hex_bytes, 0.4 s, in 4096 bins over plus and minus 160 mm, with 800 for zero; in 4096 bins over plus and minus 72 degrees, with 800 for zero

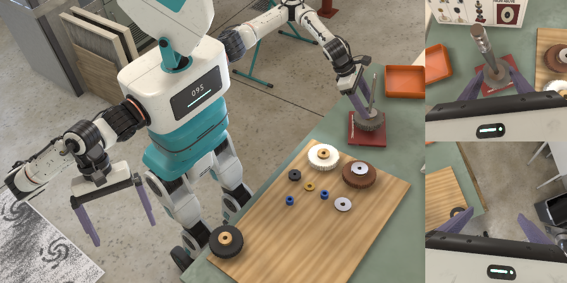R -345 827 520, 11 94 -32, -95 0 -32, 128. L 390 1053 1077, 45 87 -22, -45 0 -89, 74. Camera 1166, -11 72 68, 99 15 0

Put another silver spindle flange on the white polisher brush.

8008008008008008000007BC8058B08008008006CD
